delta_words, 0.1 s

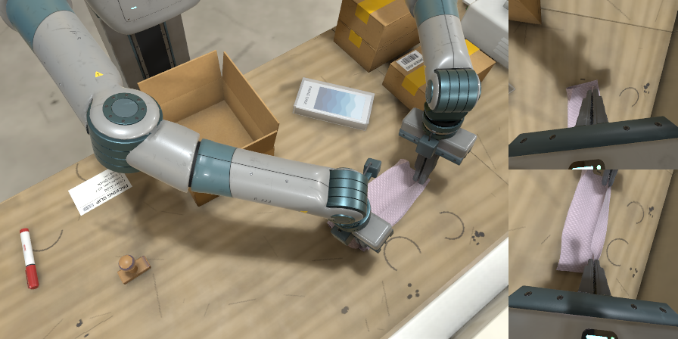R 220 782 265, 35 94 5, 70 -22 -68, 3. L 368 776 410, 13 98 -12, 73 -17 -66, 3. Camera 809, -1 88 48, 100 1 0

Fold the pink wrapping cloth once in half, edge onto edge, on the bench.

R right 1 down 1 away 1 tipaway 0 close 1 L right 1 down 5 away 1 tipaway 0 close 2
